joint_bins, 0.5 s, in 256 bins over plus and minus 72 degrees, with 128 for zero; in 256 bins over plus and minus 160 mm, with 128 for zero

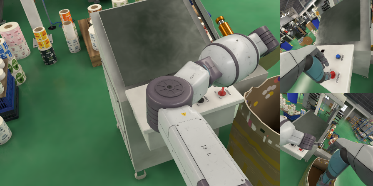R joints 109 59 -36 118 -110 105 -136, 677 -313 1106, 0 0 -100, 100 0 0, 119, tips 21 -14 152, 30 130 154, 6 130 155. L joints 125 5 -95 76 56 -101 114, 855 -116 830, 1 0 -100, -71 -71 -1, 24, tips 21 -36 153, 30 -80 154, 6 -80 155. Torso joints 288. Camera 108 396 1581, 73 -16 -66, -31 -94 -11

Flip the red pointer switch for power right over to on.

128 128 128 128 128 128 128 255 128 128 128 128 128 128 128 128 128 126 126 126 126 127 130 130 26 128 123 128 128 132 128 128 134 128 127
